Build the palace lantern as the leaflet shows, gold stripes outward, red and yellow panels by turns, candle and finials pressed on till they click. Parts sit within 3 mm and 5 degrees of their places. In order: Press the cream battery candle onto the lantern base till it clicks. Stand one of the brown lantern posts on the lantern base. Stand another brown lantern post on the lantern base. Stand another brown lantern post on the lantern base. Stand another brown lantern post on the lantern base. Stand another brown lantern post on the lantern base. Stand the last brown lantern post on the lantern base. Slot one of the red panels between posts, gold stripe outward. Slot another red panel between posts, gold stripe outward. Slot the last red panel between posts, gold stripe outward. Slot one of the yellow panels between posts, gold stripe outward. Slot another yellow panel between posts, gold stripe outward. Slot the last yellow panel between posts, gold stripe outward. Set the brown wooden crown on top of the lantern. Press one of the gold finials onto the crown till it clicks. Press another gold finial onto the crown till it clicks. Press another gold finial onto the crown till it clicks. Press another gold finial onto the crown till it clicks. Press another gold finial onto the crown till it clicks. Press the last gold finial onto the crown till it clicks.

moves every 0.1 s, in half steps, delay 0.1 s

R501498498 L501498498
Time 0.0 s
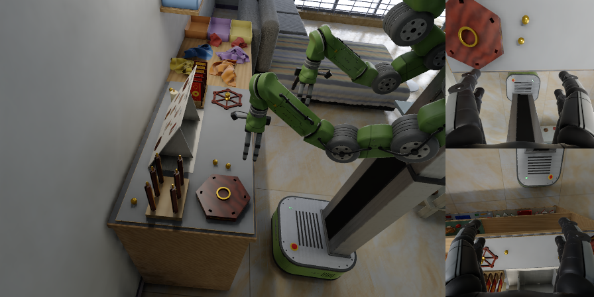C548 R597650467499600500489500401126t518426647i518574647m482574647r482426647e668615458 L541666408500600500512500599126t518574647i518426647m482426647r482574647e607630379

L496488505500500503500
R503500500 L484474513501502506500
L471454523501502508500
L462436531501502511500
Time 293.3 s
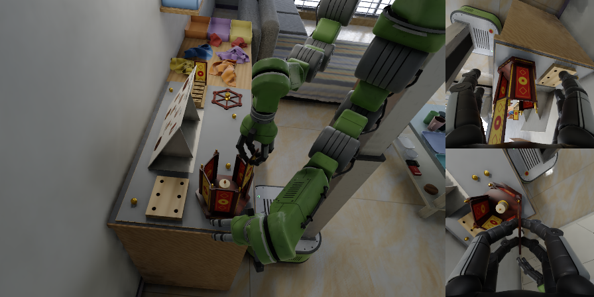C548 R534632363502600498585497447000t519494645i518507646m482506646r482493646e573590427 L526661323490587548402500480126t518574647i518426647m482426647r482574647e581609353

R503510502
R503510502
R502508504
R502510504
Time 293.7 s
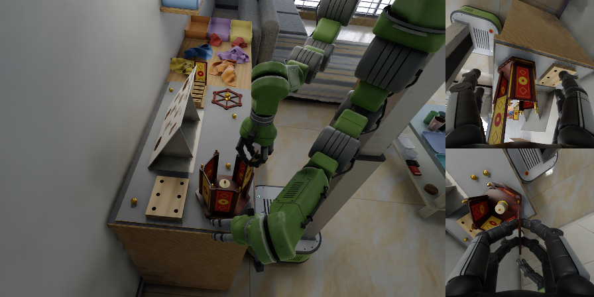C548 R534635363502600498585497447000t518494645i518507646m482506646r482494645e573592427 L526661323490587548402500480126t518574647i518426647m482426647r482574647e581609353

R502510501
R502510501
R503508502
R503510502
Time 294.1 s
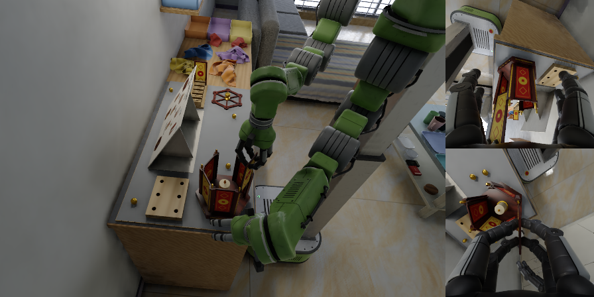C548 R534637363502600498585497447000t518494645i518507646m482506646r482494645e573594427 L526661323490587548402500480126t518574647i518426647m482426647r482574647e581609353

R503510502
R503510502
R503510502
R503510502
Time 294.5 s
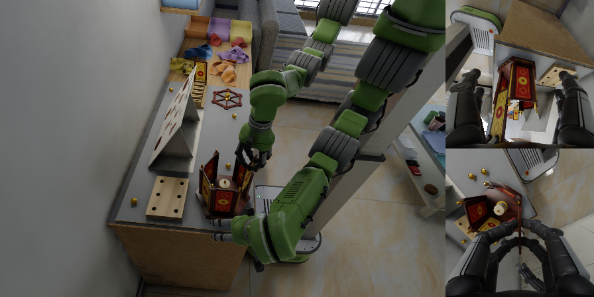C548 R534640363502600498585497447000t518494645i518507646m482506646r482494645e573595427 L526661323490587548402500480126t518574647i518426647m482426647r482574647e581609353

R502510504
R502510504
R503510502
R503510502
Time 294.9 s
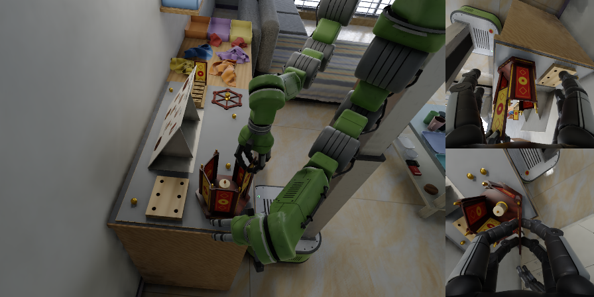C548 R534642363502600498585497447000t518494645i518507646m482506646r482494645e573597427 L526661323490587548402500480126t518574647i518426647m482426647r482574647e581609353

R502510501
R502510501
R503508502
R503510502
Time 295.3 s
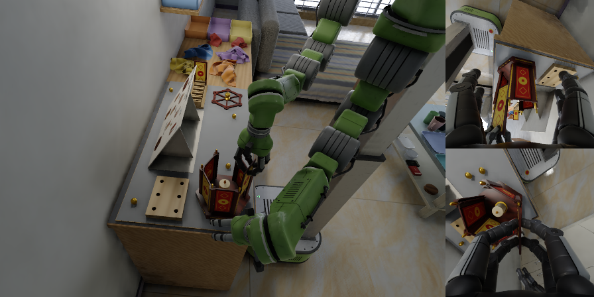C548 R534645363502600498585497447000t518494645i518507646m482506646r482494645e573598427 L526661323490587548402500480126t518574647i518426647m482426647r482574647e581609353

R503510502
R503510502
R503510502
R502510504
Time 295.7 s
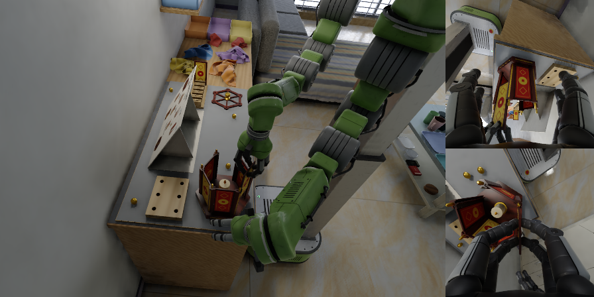C548 R534647363502600498585497447000t518494645i518507646m482506646r482494645e574600428 L526661323490587548402500480126t518574647i518426647m482426647r482574647e581609353

R502510504
R502510501
R502510501
R503508502
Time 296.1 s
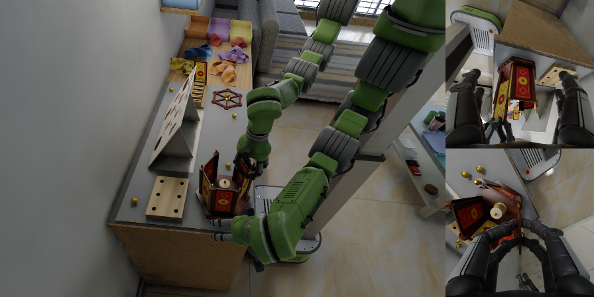C548 R534650363502600498585497447000t518494645i518507646m482506646r482494645e574601428 L526661323490587548402500480126t518574647i518426647m482426647r482574647e581609353

R503510502
R503510502
R503510502
R503510502
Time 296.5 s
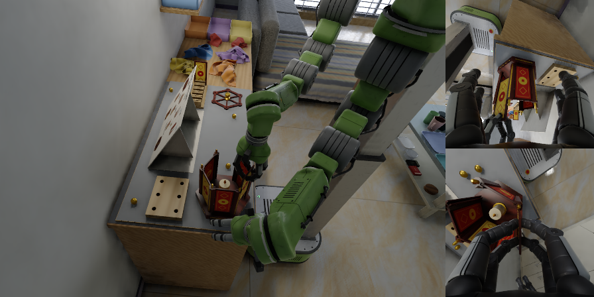C548 R534652363502600498585497447000t518494645i518507646m482506646r482494645e574603428 L526661323490587548402500480126t518574647i518426647m482426647r482574647e581609353

R502510504
R502510504
R503510502
R502510501
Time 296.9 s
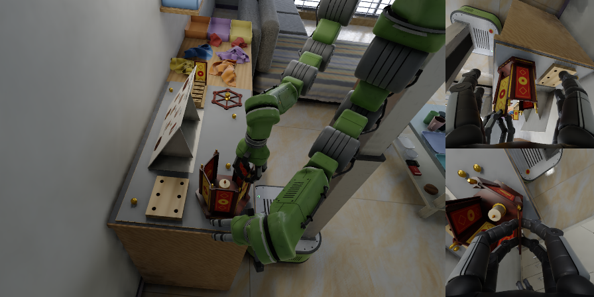C548 R534655363502600498585497447000t518494645i518507646m482506646r482494645e574604428 L526661323490587548402500480126t518574647i518426647m482426647r482574647e581609353

R502508501
R503508502
R503510502
R503510502
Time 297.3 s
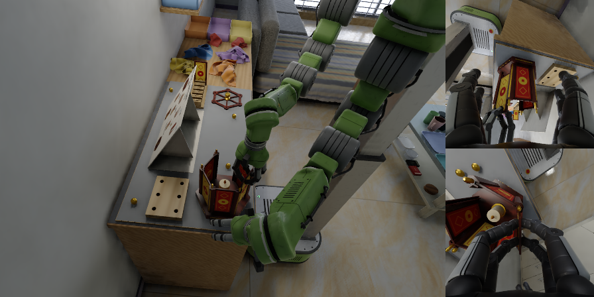C548 R534657363502600498585497447000t518494645i518507646m482506646r482494645e574605428 L526661323490587548402500480126t518574647i518426647m482426647r482574647e581609353

R502510501
R503510502
R503510502
R503510502
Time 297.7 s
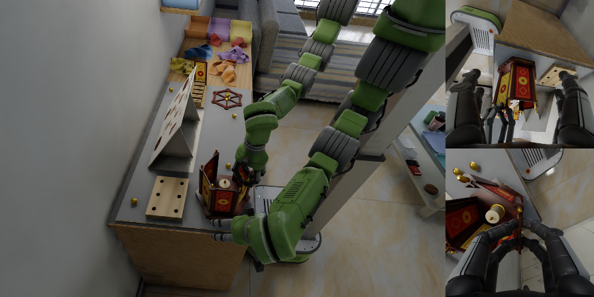C548 R534660363502600498585497447000t518494645i518507646m482506646r482494645e574607428 L526661323490587548402500480126t518574647i518426647m482426647r482574647e581609353

R500510503
R500510503
R503510502
R503510502
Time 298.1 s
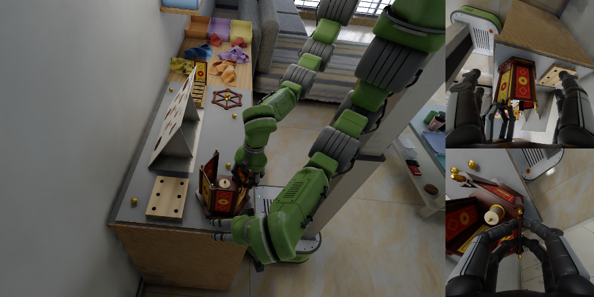C548 R534662363502600498585497447000t518494645i518507646m482506646r482494645e574608428 L526661323490587548402500480126t518574647i518426647m482426647r482574647e581609353

R503510502
R503508502
R503510502
R503510502
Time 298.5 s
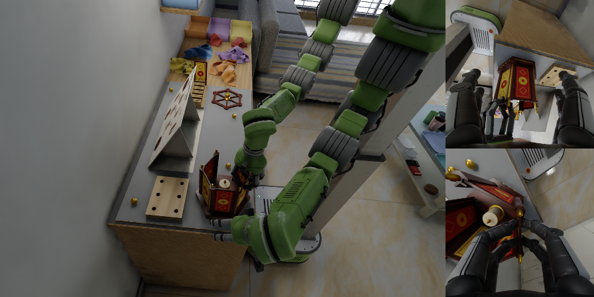C548 R534664363502600498585497447000t518494645i518507646m482506646r482494645e574609429 L526661323490587548402500480126t518574647i518426647m482426647r482574647e581609353

R502506501
R502502501
R502502501
R503502502
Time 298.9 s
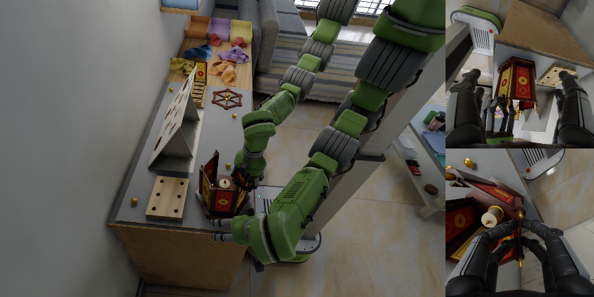C548 R534666363502600498585497447000t518494645i518507646m482506646r482494645e574609429 L526661323490587548402500480126t518574647i518426647m482426647r482574647e581609353

R502504504
R502506504
R502498501
hold
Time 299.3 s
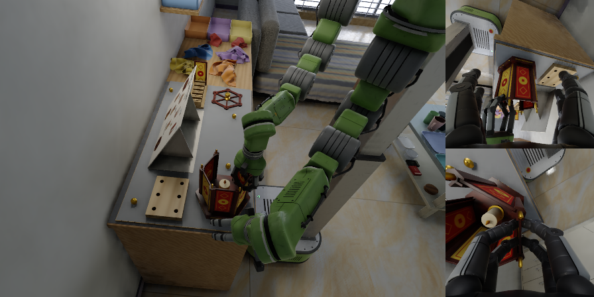C548 R534666363502600497585497447000t518494645i518507646m482506646r482494645e574610429 L527661324490587548402500480126t518574647i518426647m482426647r482574647e581609353

hold
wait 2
Rt500524485i500464475m500465475r500535476
Rt500510496i500485493m500485493r500515493
Rt500499500i500500501m500500501r500500501
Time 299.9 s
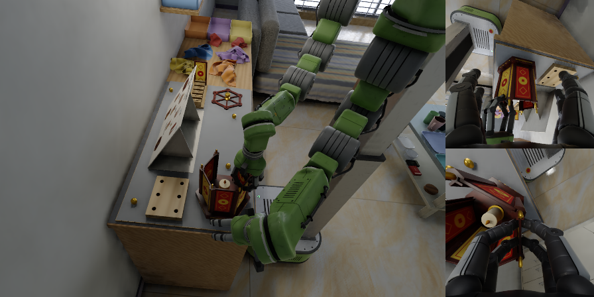C548 R534666363502600498585497447000t518494645i518507646m482506646r482494645e574609429 L526661323490587548402500480126t518574647i518426647m482426647r482574647e581609353

Rt500499500i500501500m500501500r500499500
Rt500499499i500501499m500501499r500499499
Rt500499499i500501499m500501499r500499499
Rt500497499i500503499m500503499r500497499
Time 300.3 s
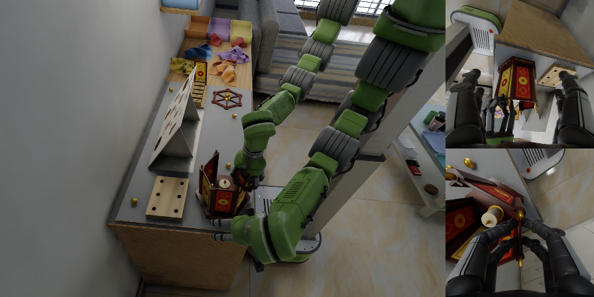C548 R534666363502600498585497447002t518492645i518510646m482509646r482491646e574609429 L526661323490587548402500480126t518574647i518426647m482426647r482574647e581609353

Rt500496500m500503500
Rt500498500i500502500r500498500
R503498502t500501500m500501500
hold
Rt500501500i500501500m500501500
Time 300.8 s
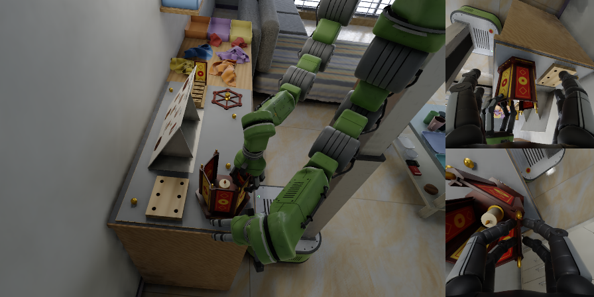C548 R534666363502600498585497447007t518489645i518512646m482512646r482488646e574610429 L526661323490587548402500480126t518574647i518426647m482426647r482574647e581609353

Rt500499500r500499500
hold
Rm500501500
hold
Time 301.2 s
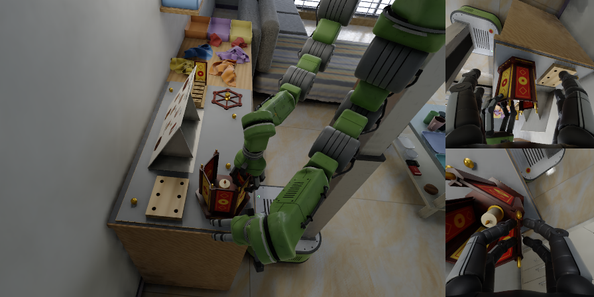C548 R534666363502600498585497447008t518489645i518513646m482513646r482487646e574610429 L526661323490587548402500480126t518574647i518426647m482426647r482574647e581609353

R503496502t500499501i500501500
R503478502t500498502m500501501r500499501
R500454503
R498428512500502500500t500498501i500501501r500499501
R493418525500504500500t500499500r500499500
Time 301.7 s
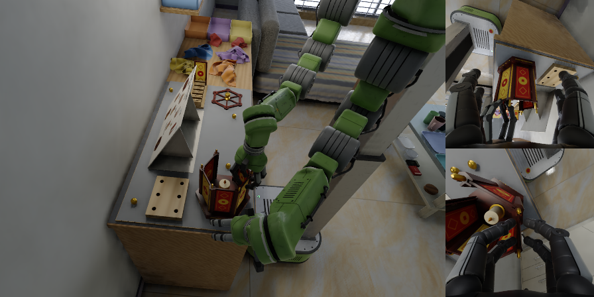C548 R534660363502600497585497447011t518487647i518514646m482514647r482486646e574608429 L526661323490587548402500480126t518574647i518426647m482426647r482574647e581609353

R479440552502508501500
R462472580502514501500
R455492595503516500500
R453496595503518500500
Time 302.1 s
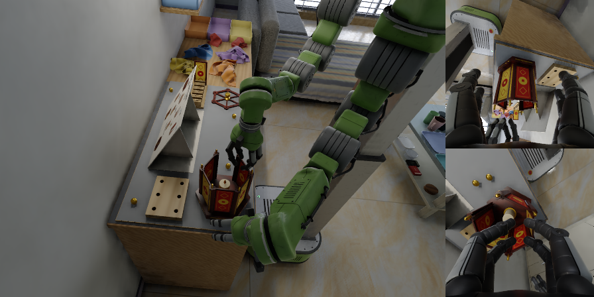C548 R528649375501600497580498441013t518486647i518515647m482514647r482486646e573605434 L527661323490587549402500480126t518574647i518426647m482426647r482574647e581609353

R449498593503518500500
R448498591503518500500
R452498592504516501500
R457496593503516502500
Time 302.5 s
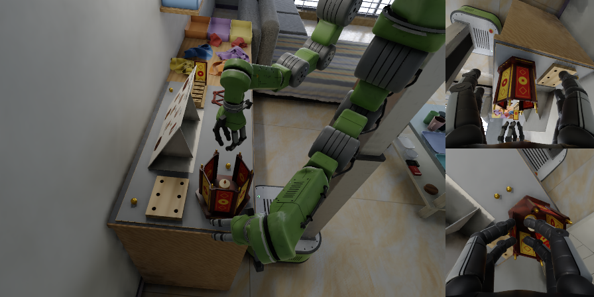C548 R517649395501600498572498431013t518486647i518515647m482514647r482486646e571607445 L526661323490587548402500480126t518574647i518426647m482426647r482574647e581609353

R458494597502518501500
R459496603502518501500
R473500608502518501500e504498547 Le498502499
R490506609503520500500
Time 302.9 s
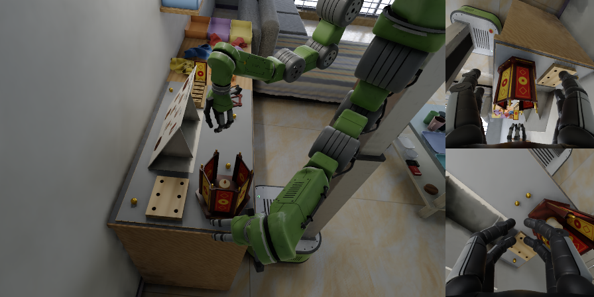C548 R508648415499600498563499422013t518486647i518515647m482514647r482486646e570608454 L526661323490587549402500480126t518574647i518426647m482426647r482574647e581609353

R499508607503522500500
R502508604503522500500
R503504602502522501500
R505504606502522501500
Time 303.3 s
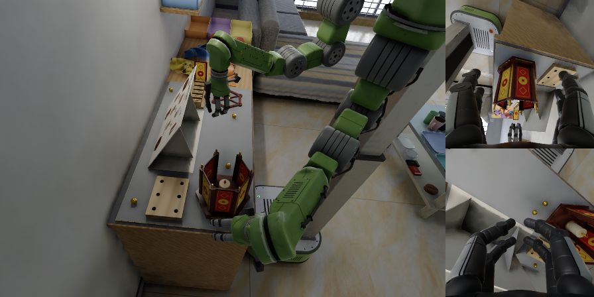C548 R507650438499600499550499413013t518486647i518515647m482514647r482486646e575609465 L527661324490587549402500480126t518574647i518426647m482426647r482574647e581609353

R507502607501522498500
R505502606501522498500
R505504606503522500500
R504506608503520500500
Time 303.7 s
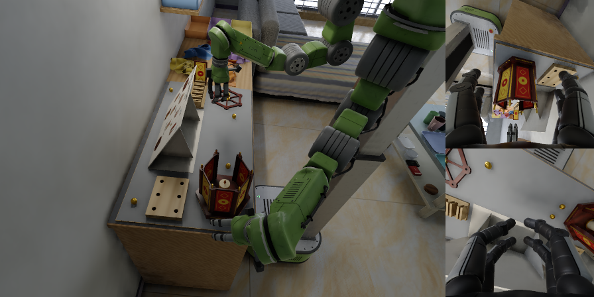C548 R508650460499600499535499406013t518486647i518515647m482514647r482486646e580611473 L526661324490587549402500480126t518574647i518426647m482426647r482574647e581609352

R505506606501520498500
R507506607501520498500
R505504606502518501500
R503502605502514501500
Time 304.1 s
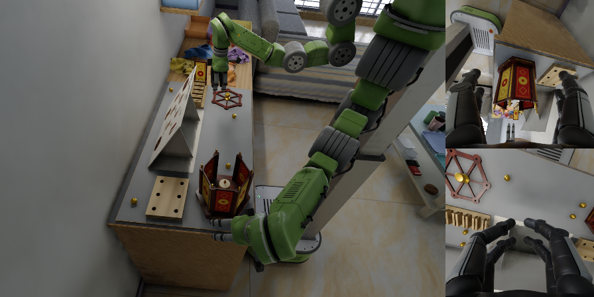C548 R508652483499600499521499402013t518486647i518515647m482514647r482486646e582612479 L526661323490587548402500480126t518574647i518426647m482426647r482574647e581609352

R501500605503512500500
R498500608501512498500
R498504608500510500500
R497508607502510501500
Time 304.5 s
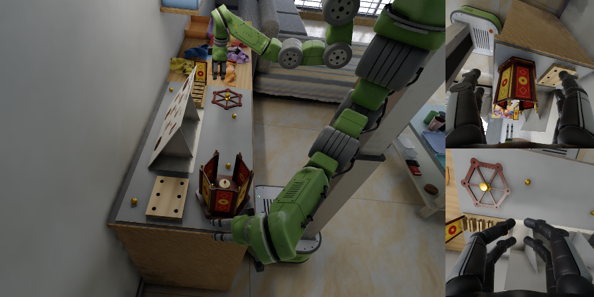C548 R508652505500600499512499401013t518486647i518515647m482514647r482486646e580611485 L527661323490587548402500480126t518574647i518426647m482426647r482574647e581609352

R497508607502512501500
R498508608502510501500
R499508607503510500500
R500508602503510500500
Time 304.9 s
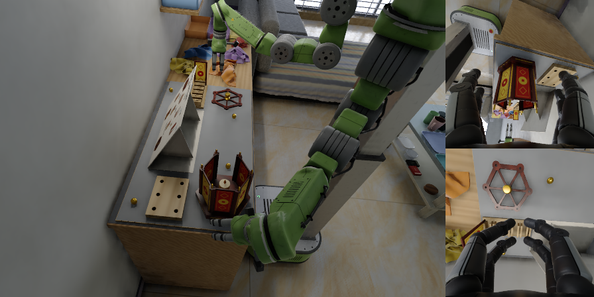C548 R507654528500600499504499400013t518486647i518515647m482514647r482486646e575611494 L526661324490587548402500480126t518574647i518426647m482426647r482574647e581609352

R502508604502512501500
R500510602502512501500
R481512595502508501500
R457514583503506502500
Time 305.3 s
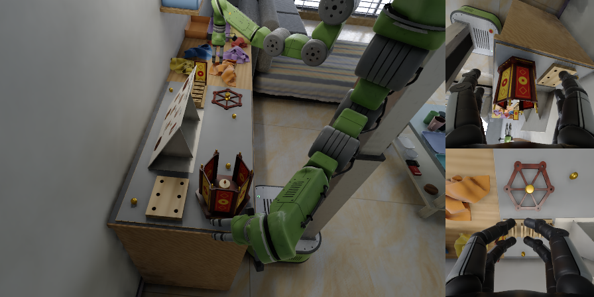C548 R507656550500600499496499400013t518486647i518515647m482514647r482486646e569609505 L526661324490587548402500480126t518574647i518426647m482426647r482574647e581609352

R431518565503504502500e436464551
R414520547e425452546
R422516530
R441510520
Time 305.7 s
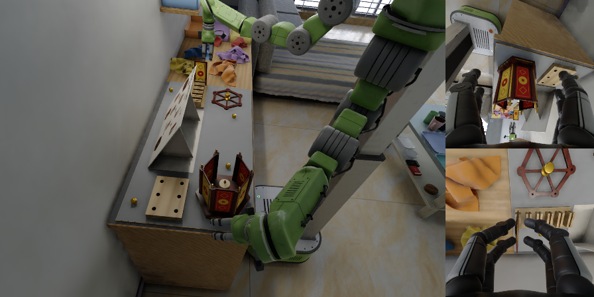C548 R492661563501600499494499400013t518486647i518515647m482514647r482485646e555601517 L526661324490587548402500480126t518574647i518426647m482426647r482574647e581609352

R468502508
R490498500
hold
hold
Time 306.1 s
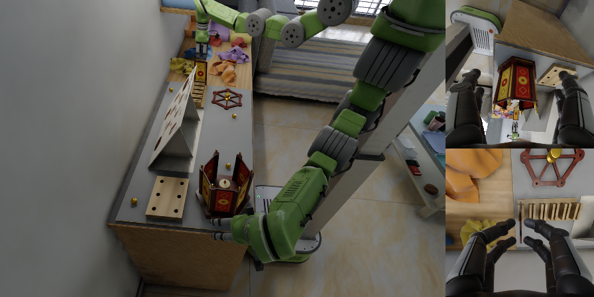C548 R486662565500600500494500400013t518486647i518515647m482514647r482485646e549596521 L526661324490587548402500480126t518574647i518426647m482426647r482574647e581609353

hold
hold
R498498499
R498498496
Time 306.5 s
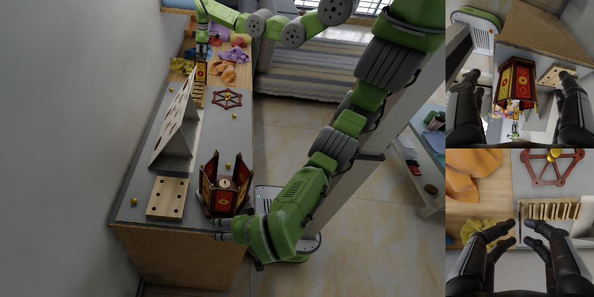C548 R486662565499600500494500400013t518486647i518515647m482514647r482485646e549597520 L526661324490587548402500480126t518574647i518426647m482426647r482574647e581609353

hold
hold
hold
hold
R501504498
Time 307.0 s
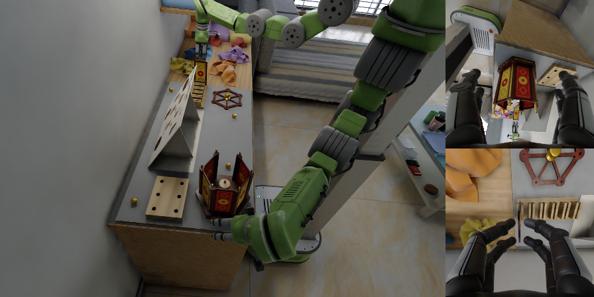C548 R486662565499600500494500400013t518486647i518515647m482514647r482485646e549597520 L527661324490587548402500480126t518574647i518426647m482426647r482574647e581609353

R498510499
R498516499
R500520497
R500522497
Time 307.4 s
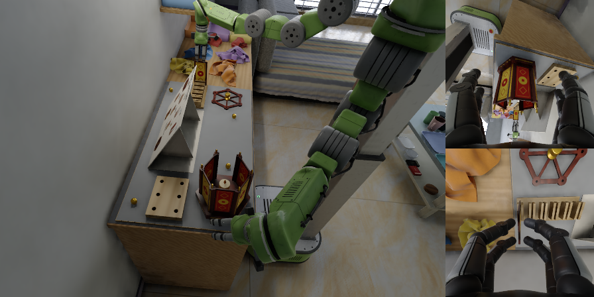C548 R485665565499600500494500400013t518486647i518515647m482514647r482485646e548597520 L526661324490587548402500480126t518574647i518426647m482426647r482574647e581609353

R500520497
R502514497
R502510497
hold
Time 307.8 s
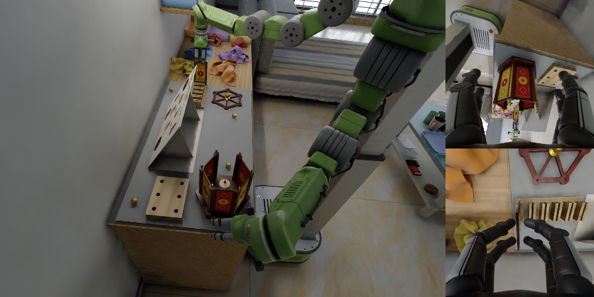C548 R485669564499600500494500400013t518486647i518515647m482514647r482485646e548599520 L526661324490587548402500480126t518574647i518426647m482426647r482574647e581609353

hold
hold
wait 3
R506498499
hold
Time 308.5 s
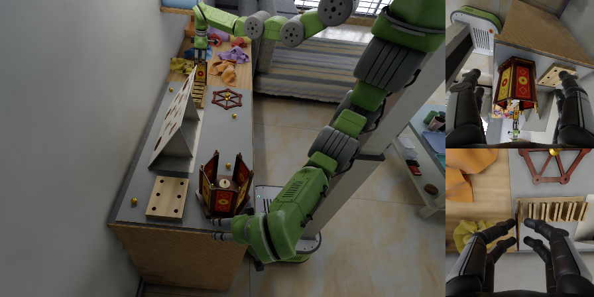C548 R484669564499600500494500400013t518486647i518515647m482514647r482485646e548599520 L526661324490587548402500480126t518574647i518426647m482426647r482574647e581609353

hold
hold
Rt500505500i500494500m500494500r500504500
hold
Rt500505500i500494499m500494499r500504500
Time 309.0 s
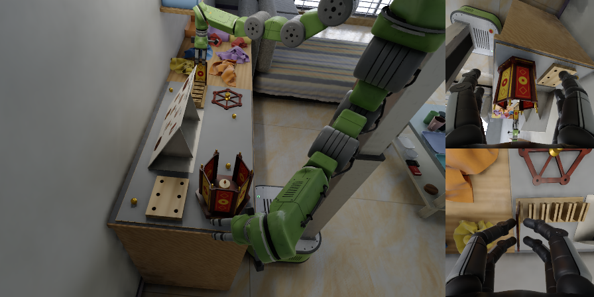C548 R485669564499600500494500400008t518488647i518512647m482512647r482487646e548599520 L526661324490587548402500480126t518574647i518426647m482426647r482574647e581609353

Rt500505500i500494499m500494499r500505500
Rt500505500i500494500
Rt500500499i500499500m500499500r500502500
Rt500512493i500482490m500482490r500517491
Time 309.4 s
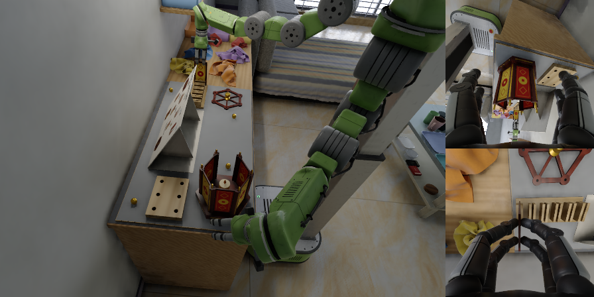C548 R485669564499600500494500400001t518492648i518509648m482508647r482490647e548599520 L526661324490587548402500480126t518574647i518426647m482426647r482574647e581609353

Rt500525485i500466476m500466477r500533478
Rt500533478i500457465m500457465r500543466
Rr500541468
Rt500531479m500459467
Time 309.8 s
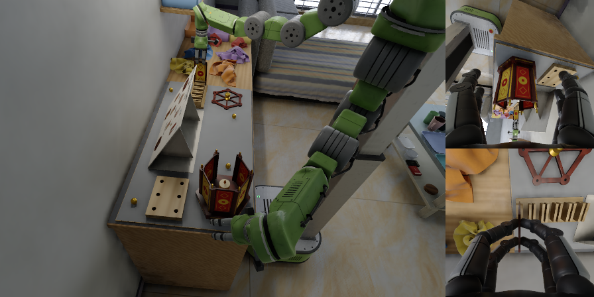C548 R485669564499600500494500400000t518494646i518507646m482506645r482493645e548599520 L526661324490587548402500480126t518574647i518426647m482426647r482574647e581609353

R504486498
R501466498
R511446499
R535434497
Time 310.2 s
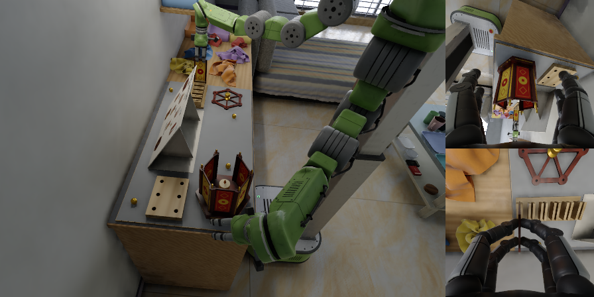C548 R485665564499600500494500400000t519494646i518507646m482506645r482493645e548598520 L526661324490587548402500480126t518574647i518426647m482426647r482574647e581609353

R562442496
R586462494
R598478486
R600482480
